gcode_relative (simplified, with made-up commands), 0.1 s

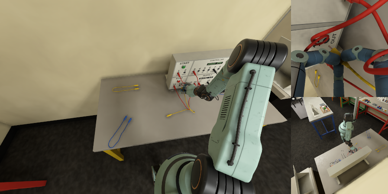R 560 -187 70, 71 22 -67, -70 22 -67, 6, tips 0 -8 130, 12 4 133, -12 5 133. Base. Head -9 54. Camera 40 199 762, 58 -9 -81, -15 -99 0

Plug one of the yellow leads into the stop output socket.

G91 G1 X3.4 Y1.3 Z-1.4 A0.0 B0.2 C-0.8 S0.0
